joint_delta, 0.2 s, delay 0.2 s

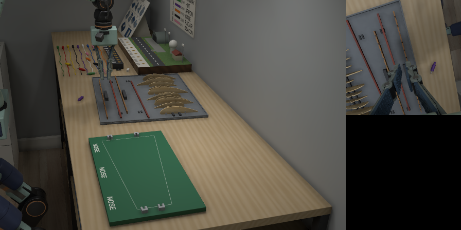R joints -28 16 -15 106 5 59 104, 462 118 984, 0 0 -100, -100 6 0, 12. Torso joints 305. Base. Camera 250 -1455 1537, 27 87 -42, 96 -28 3

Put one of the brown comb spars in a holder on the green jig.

R491504506515500481515500 B500500500
